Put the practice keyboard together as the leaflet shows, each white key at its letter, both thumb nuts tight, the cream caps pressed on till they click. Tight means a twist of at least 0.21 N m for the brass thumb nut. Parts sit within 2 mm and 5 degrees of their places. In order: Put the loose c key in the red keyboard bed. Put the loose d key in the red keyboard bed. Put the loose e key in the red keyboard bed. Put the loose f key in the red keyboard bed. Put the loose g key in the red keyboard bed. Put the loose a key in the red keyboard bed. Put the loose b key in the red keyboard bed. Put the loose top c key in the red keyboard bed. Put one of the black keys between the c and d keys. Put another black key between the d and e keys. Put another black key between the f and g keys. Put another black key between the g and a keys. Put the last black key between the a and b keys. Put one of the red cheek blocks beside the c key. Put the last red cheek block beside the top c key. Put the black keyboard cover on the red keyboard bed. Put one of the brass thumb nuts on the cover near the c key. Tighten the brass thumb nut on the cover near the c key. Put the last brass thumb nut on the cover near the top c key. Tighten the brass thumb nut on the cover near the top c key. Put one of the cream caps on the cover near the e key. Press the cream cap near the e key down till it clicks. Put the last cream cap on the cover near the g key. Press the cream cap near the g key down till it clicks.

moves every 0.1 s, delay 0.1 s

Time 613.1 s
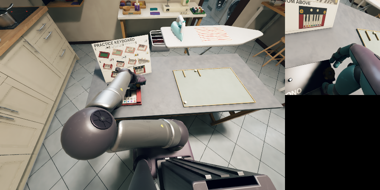C559 R491648360500600497558502582045t515517624i521580626m506574625r490540564l479539557e471552261 E496560

R494500500501450502500i503491499r500500502l500500502
R497501499501457501500t500501500i501494499
R494501499501463502500i502494499
R494501498501471501500
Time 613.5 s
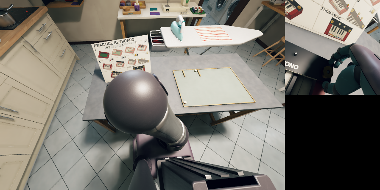C559 R490648360500600499500501600039t515519624i523573625m506573625r490540566l478539560e500532272 E496560

R497500498500479501500m501501501
R496500497500484501500i502499500m501502501
R495500497499485501500m501503501
R494500496500485501500i503499501
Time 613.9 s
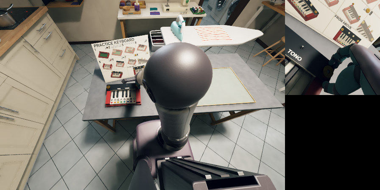C560 R491648360500600499482501598039t515519624i522573625m507572625r490540566l478539560e510529277 E496560

R494500496499485501500
R499500497500486501500i502500501m500503501
R500501498499487501500
R500501498500487501500i501501500
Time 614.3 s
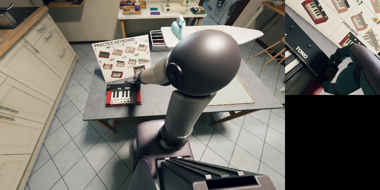C559 R490647360500600499465500594040t515519624i525572626m507575625r490540566l478539560e523528283 E496560

R500501499499487500500e527501516
R500501499499487500500i500502500
R499501499499486500500
R499501499500484501500i499502500
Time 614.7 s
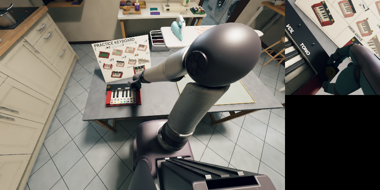C559 R490648360500600499454501589040t515519624i525573625m507575625r490540566l478539560e530528286 E496560

R500501499500482501500m500501501e538507520
R500500499499481501500
R500500499499480501500
R500500499499480501500e532510517
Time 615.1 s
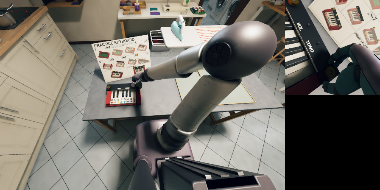C560 R489648360500600499437501578040t515519624i524575625m506574625r490540566l478539560e541529291 E496560

R500500499500480501500m500502501
R500500499500477501500
R499500498500462501500
R500500499499446501500
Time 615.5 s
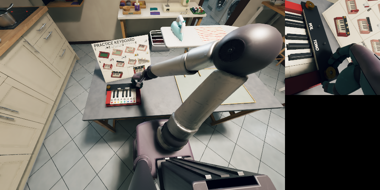C559 R489647360500600500420500560040t515519624i524575625m506574626r490540566l478539560e551533296 E496560

R501500499499433501500
R502500499500428502500
R502500499500427502500e519548557
R502500499500426501500m500501500
